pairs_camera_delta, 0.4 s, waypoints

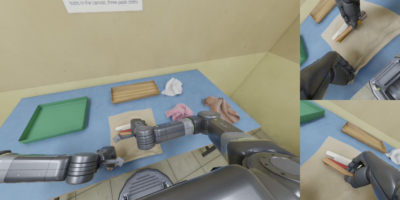R -95 182 589, -22 63 75, -20 -78 60, 10, tips 16 32 125, 21 58 126, 4 57 125, -13 55 122, -27 53 110. L -177 307 496, 7 85 53, 7 52 -85, 0, tips 14 -39 125, 22 -50 126, 4 -46 125, -13 -47 122, -28 -49 109. Base. Camera 600, 1 -67 -74

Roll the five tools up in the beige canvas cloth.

R: position x=-4 y=-9 z=+6 rotation rx=+3.2 ry=-2.4 rz=-1.7 grip=-10 thumb thumb_x=+1 thumb_y=+22 thumb_z=-8 index index_x=-1 index_y=-14 index_z=-6 middle middle_x=+0 middle_y=-5 middle_z=-2 ring ring_x=+0 ring_y=-2 ring_z=-1 little little_x=+0 little_y=+0 little_z=+0 | L: position x=+0 y=+0 z=+0 thumb thumb_x=+2 thumb_y=-11 thumb_z=-3 index index_x=-1 index_y=+8 index_z=-3 middle middle_x=+0 middle_y=+1 middle_z=-1 ring ring_x=+0 ring_y=+0 ring_z=+0 little little_x=+0 little_y=+0 little_z=+0
